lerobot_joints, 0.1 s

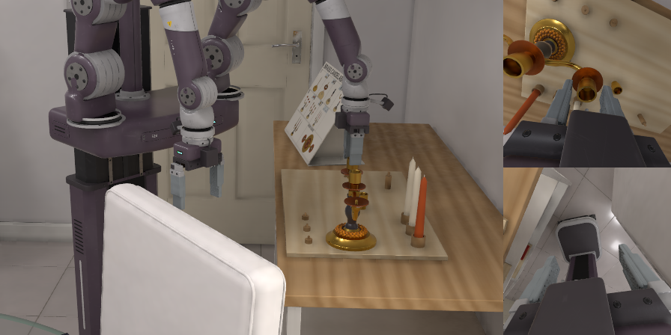R joints -14 8 39 116 0 17 14, 327 -122 196, 0 0 -100, 0 -100 0, 94. L joints 26 20 34 100 0 26 -153, 380 347 195, 0 0 -100, -80 60 0, 44. Torso joints 808. Base. Camera 1423 -1092 751, -66 68 -32, 71 70 2
{"right_j1.pos": -13.9, "right_j2.pos": 8.2, "right_j3.pos": 39.3, "right_j4.pos": 115.8, "right_j5.pos": 0.0, "right_j6.pos": 16.7, "right_j7.pos": 13.9, "right_grip.pos": 100, "left_j1.pos": 26.3, "left_j2.pos": 19.9, "left_j3.pos": 33.8, "left_j4.pos": 99.6, "left_j5.pos": -0.2, "left_j6.pos": 26.5, "left_j7.pos": -153.3, "left_grip.pos": 47, "t1.pos": 807.5, "forward.pos": 0.0, "left.pos": 0.0, "turn_left.pos": 0.0}

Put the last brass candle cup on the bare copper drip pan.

{"right_j1.pos": -13.9, "right_j2.pos": 8.2, "right_j3.pos": 39.3, "right_j4.pos": 115.8, "right_j5.pos": 0.0, "right_j6.pos": 16.7, "right_j7.pos": 13.9, "right_grip.pos": 100, "left_j1.pos": 27.3, "left_j2.pos": 17.3, "left_j3.pos": 32.2, "left_j4.pos": 100.5, "left_j5.pos": -0.1, "left_j6.pos": 30.0, "left_j7.pos": -140.9, "left_grip.pos": 47, "t1.pos": 807.5, "forward.pos": 0.0, "left.pos": 0.0, "turn_left.pos": 0.0}
